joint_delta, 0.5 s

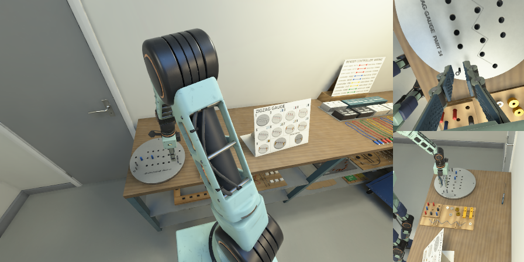R joints -30 31 -11 112 10 37 103, 458 157 85, 1 0 -100, 100 -1 1, 22. Torso joints 441. Base. Camera 1 118 693, 71 -14 -69, -20 -98 0

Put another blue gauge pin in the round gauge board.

R609418484651498436364500 B500500500
